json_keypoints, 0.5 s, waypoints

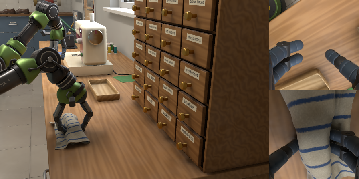R 408 -111 18, 0 0 -100, -100 0 0, 39, tips 0 -28 145, 12 28 146, -12 28 146. L 404 441 136, 0 0 -100, 57 82 0, 33, tips 0 26 146, 12 -25 147, -12 -25 146. Base. Camera 340 -989 426, 28 91 -31, 96 -29 1
{"right": {"points": [408.8, -110.6, 138.1, 438.1, -110.5, 18.0, 378.8, -110.5, 18.2], "thumb": [0.0, -28.2, 145.1], "index": [11.5, 28.3, 146.5], "middle": [-11.5, 28.0, 146.5]}, "left": {"points": [403.7, 440.9, 256.2, 418.9, 462.6, 136.1, 388.3, 418.8, 136.2], "thumb": [0.0, 25.8, 145.7], "index": [11.5, -24.7, 146.5], "middle": [-11.5, -24.8, 146.3]}, "base": [0.0, 0.0, 0.000]}

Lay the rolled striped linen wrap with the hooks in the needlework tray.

{"right": {"points": [409.0, -110.6, 194.1, 430.2, -110.4, 74.1, 387.8, -110.4, 74.1], "thumb": [0.0, -17.1, 142.1], "index": [11.5, 19.1, 144.4], "middle": [-11.5, 19.8, 144.2]}, "left": {"points": [403.7, 440.7, 256.3, 418.9, 462.4, 136.2, 388.3, 418.6, 136.3], "thumb": [0.0, 25.9, 145.6], "index": [11.5, -24.8, 146.5], "middle": [-11.5, -24.9, 146.2]}, "base": [0.0, 0.2, 0.000]}
